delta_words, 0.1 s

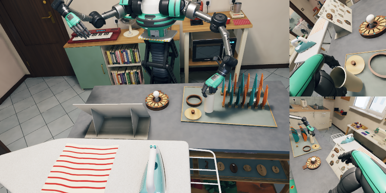R -422 425 1204, 38 90 19, 45 -1 -89, 96, tips 15 -12 123, 21 106 124, 4 106 125, -13 107 122, -28 104 102. L 298 801 941, 0 100 0, 93 0 38, 52, tips 15 -13 124, 24 -79 125, 6 -80 125, -10 -42 57, -22 -41 51. Base. Camera 1764, -8 63 77, 99 13 0

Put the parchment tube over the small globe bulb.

R left 1t500500500i500500500m500500500r500500500 L left 45 up 16 away 24 tipaway 0 close 15t500489499i499506499m500505499r500499499l500500500 B500500500
